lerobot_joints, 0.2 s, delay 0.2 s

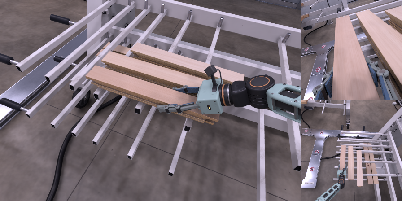R joints -14 31 28 89 55 38 87, 466 539 255, 0 85 -53, 100 0 0, 66. Torso joints 7. Camera 27 466 744, 63 19 -75, 36 -93 7
{"j1.pos": -14.4, "j2.pos": 31.0, "j3.pos": 28.4, "j4.pos": 88.7, "j5.pos": 54.8, "j6.pos": 38.3, "j7.pos": 87.4, "grip.pos": 48, "t1.pos": 6.8}

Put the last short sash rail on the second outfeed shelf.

{"j1.pos": -15.0, "j2.pos": 31.1, "j3.pos": 27.8, "j4.pos": 88.3, "j5.pos": 53.8, "j6.pos": 38.7, "j7.pos": 88.5, "grip.pos": 63, "t1.pos": 6.8}
